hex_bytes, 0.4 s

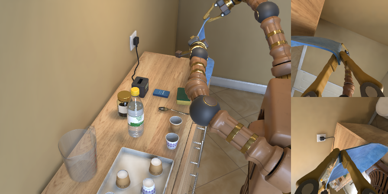R 328 551 1436, -77 64 -2, 63 75 -21, 2. L 233 542 1147, 13 16 98, -57 -80 20, 2. Camera 789, 0 60 80, 100 0 0

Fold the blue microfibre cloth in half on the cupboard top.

86783A99E8588117F6F6599179A8607CF84089DFE5
